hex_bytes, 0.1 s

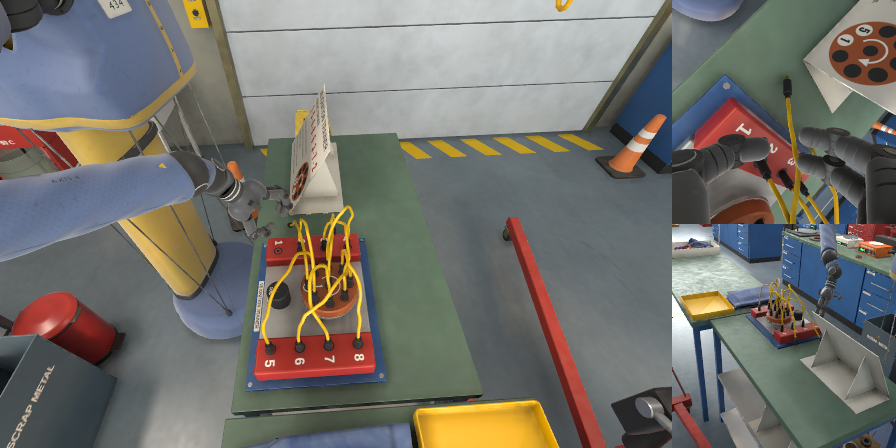R -176 676 614, 45 86 26, 55 -49 67, 28, tips 0 -26 159, 15 24 160, -15 25 160. Base. Camera 808, -1 75 66, 100 1 0

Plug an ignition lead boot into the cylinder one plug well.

86F84687289E8588D7D0F800800800800800800800800800800800800
